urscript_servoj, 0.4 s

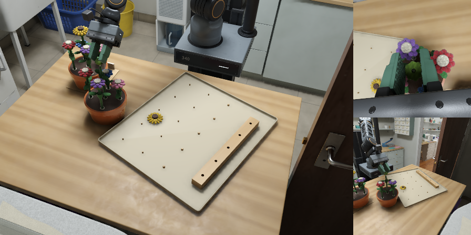R joints 26 19 96 51 26 115, 618 -197 247, 78 0 -63, 1 -100 0, 24. Torso joints 509. Base. Camera 1383 331 898, -66 -23 -71, -34 94 2
servoj([0.4457, 0.3355, 1.6763, 0.8891, 0.4484, 2.0030])
rq_move(190)
set_torso([0.509])
set_base([0.000, 0.000, 0.0000])

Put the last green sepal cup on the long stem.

servoj([0.4456, 0.3460, 1.6939, 0.9368, 0.4310, 1.9504])
rq_move(205)
set_base([0.000, 0.000, -0.0004])
